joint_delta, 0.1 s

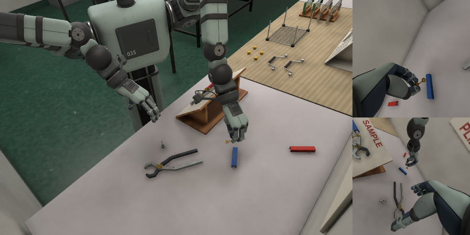R joints 139 41 59 137 44 3 -34, 398 -85 180, 0 0 -100, 76 64 0, 81, tips 13 -10 103, 18 89 104, 3 89 105, -11 90 102. L joints 136 1 14 112 15 16 4, 551 147 86, 7 1 -100, -100 1 -7, 5, tips 12 -29 104, 20 -48 105, 5 -46 104, -8 -35 48. Torso joints 730. Base. Camera 966 -157 675, -69 21 -69, 39 92 -11

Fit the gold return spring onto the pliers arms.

L490510504490391489337495t501494499i499504499m500502499r500500500 B500500500
